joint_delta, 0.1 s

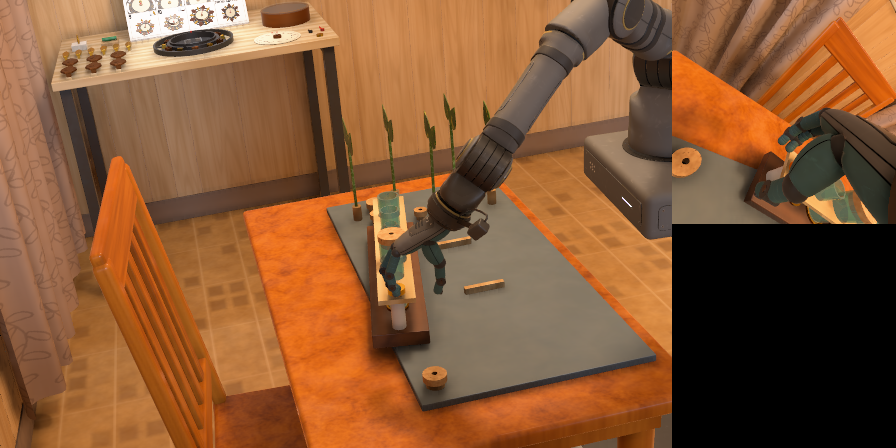R joints -42 50 -10 78 142 -35 -99, 561 272 138, 0 0 -100, 97 -26 0, 48, tips 13 9 105, 17 70 105, 4 70 105. Torso joints 572. Base. Camera 752 1483 845, -6 -90 -43, -99 12 -11

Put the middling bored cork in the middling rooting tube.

R491594532399475477529501t500499500i500500500m500500500 T501 B500500500
